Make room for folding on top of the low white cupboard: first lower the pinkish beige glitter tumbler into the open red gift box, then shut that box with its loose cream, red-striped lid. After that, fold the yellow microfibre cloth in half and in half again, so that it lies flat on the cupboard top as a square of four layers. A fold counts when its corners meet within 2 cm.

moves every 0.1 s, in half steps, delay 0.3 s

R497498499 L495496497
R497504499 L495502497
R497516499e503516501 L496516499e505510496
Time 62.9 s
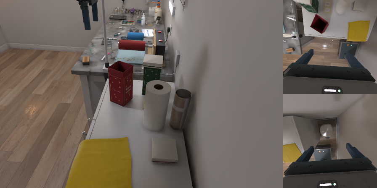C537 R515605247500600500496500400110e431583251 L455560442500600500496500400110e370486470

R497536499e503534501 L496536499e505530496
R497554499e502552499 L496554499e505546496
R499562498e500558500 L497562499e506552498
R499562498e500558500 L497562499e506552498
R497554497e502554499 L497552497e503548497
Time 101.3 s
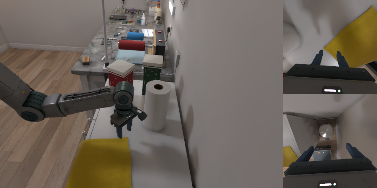C537 R515620247500600500496500400110e431598251 L491657386500600500436500423038e403624387

hold
L496510501
L495530504500498500500
L491554505
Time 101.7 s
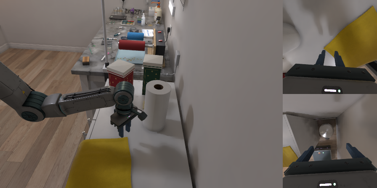C537 R515620247500600500496500400110e431598251 L491657386500600500436500423030e403624387

L492566507499496498500
L491566505
L495558504
L494542502
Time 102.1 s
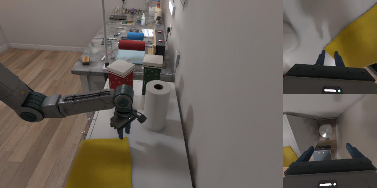C537 R515620247500600500496500400110e431598251 L491663386499600500437500423030e402624387

hold
L497508499
hold
hold
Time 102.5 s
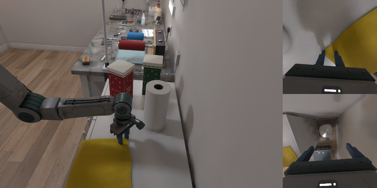C537 R515620247500600500496500400110e431598251 L490672387500600500438500422030e399626387

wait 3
L497504499500500500470
hold
hold
L497506499
L498506501
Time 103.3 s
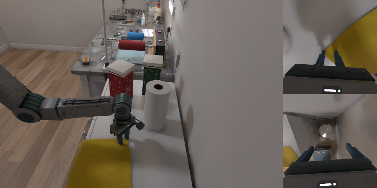C537 R515620247500600500496500400110e431598251 L490672387501600500438501422030e399626387

hold
hold
L498504501
hold
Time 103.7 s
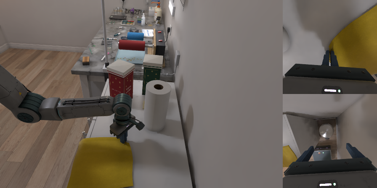C537 R515620247500600500496500400110e431598251 L490672387501600500438501422004e399626387

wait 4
L507498508507502496500
L517492516512504490500
L531488524519506486500
L539486530521506481500
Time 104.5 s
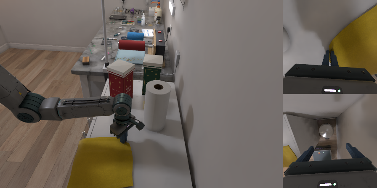C537 R515620247500600500496500400110e431598251 L490672387501600500438501422004e399626387

L544488532523508480500
L546492534523508478500
L546494534525508480500
L546496534523508480500
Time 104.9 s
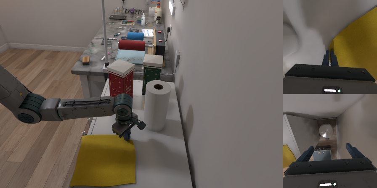C537 R516620247500600500496500400110e431598251 L495671390508599509436512424004e400626386

L541496531521506481500
L535496525518506484500
L522496516
L511496507506502494500
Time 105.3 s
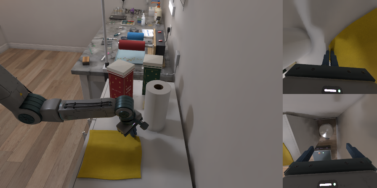C537 R515620247500600500496500400110e431598251 L502670396519596521435529430004e401625385

L503496503
hold
hold
hold
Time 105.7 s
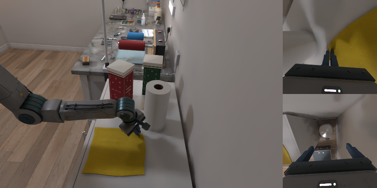C537 R515620247500600500496500400110e431598251 L506670399525593527435536433004e402625384

hold
L499498503
hold
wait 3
L485486486
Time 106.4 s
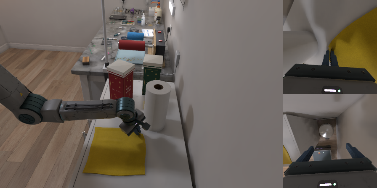C537 R515620247500600500496500400110e431598251 L506670399525593527436537433004e402625384

L469472468500502500500
L447460450499506498500
L432456442501512497500
L423462440505520494500
L418472444508528491500
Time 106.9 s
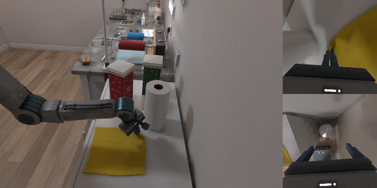C537 R516620247499600500496500400110e431598251 L505669397525593526435537433004e400626383

L419484450509534489500
L422492457508536487500
L423496461508536487500
L422498464508536487500
